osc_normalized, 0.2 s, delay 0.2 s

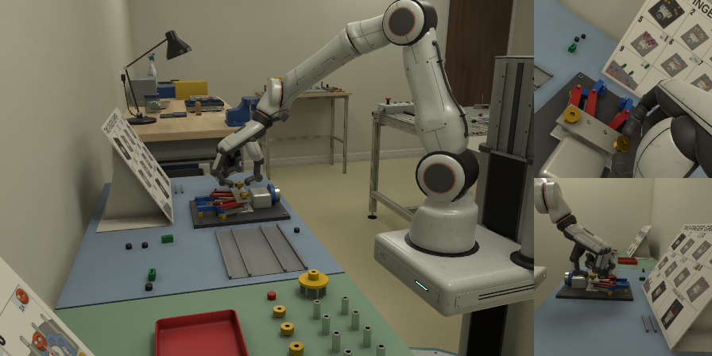R 476 -365 876, 0 7 -100, 100 -8 0, 16, tips 25 40 154, 24 92 156, 9 63 91, -14 60 81, -32 59 73. Base. Camera 765 870 1264, -28 -92 -28, -96 30 -2

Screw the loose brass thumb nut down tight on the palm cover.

[0.001, -0.084, -0.009, -0.079, -0.001, 0.000, 0.78, 0.006, 0.001, 0.005, 0.000, 0.000, 0.000, 0.000, 0.000, 0.007, 0.000, -0.004, 0.017, 0.002, -0.005, 0.019, 0.000, 0.000, 0.000]
